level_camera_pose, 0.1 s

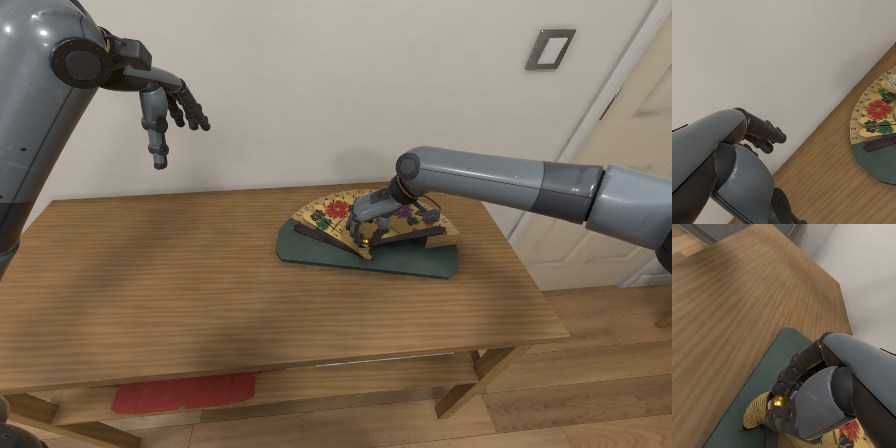R 72 503 450, 0 100 3, -100 0 10, 13, tips 19 34 124, 25 64 125, 6 62 125, -13 40 67. L -248 239 425, 0 100 0, -14 0 -99, 96, tips 17 13 122, 29 -106 123, 6 -107 125, -18 -107 121. Base. Head 8 45. Camera 585, 0 71 70, 100 0 0
R518626363500600503400500510013t500500500i500500500m500500500r500500500 L438560356500600500486500401096t500500500i500500500m500500500r500500500 B500500500 E500500

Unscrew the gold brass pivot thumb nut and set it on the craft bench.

R518626363501600503401501484000t500509499i500499500m500499499r500500499
